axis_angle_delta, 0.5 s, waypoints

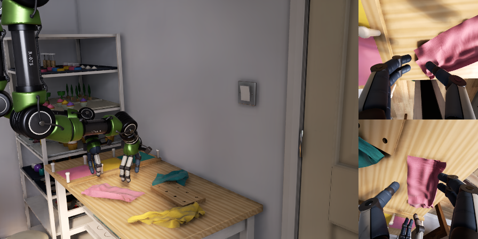R 446 -108 873, -4 8 -100, -83 -55 -1, 79, tips 0 -49 146, 12 47 147, -12 48 147. L 375 75 849, 4 -1 -100, -13 -99 1, 29, tips 0 24 145, 12 -22 147, -12 -23 147. Base. Camera -204 -1303 1383, 59 78 -21, 80 -60 -3

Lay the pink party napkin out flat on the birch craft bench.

right position: 0.0 0.0 0.0; gripper: 7.9; thumb: 0.0 0.0 0.0; index: 0.0 0.0 0.0; middle: 0.0 0.0 0.0
left position: 2.5 -2.1 -2.8; rotation: 0.02 0.08 1.00 37.2; gripper: 3.0; thumb: 0.0 0.0 0.0; index: 0.0 0.0 0.0; middle: 0.0 -0.1 0.0
base: 0.0 0.0 0.0
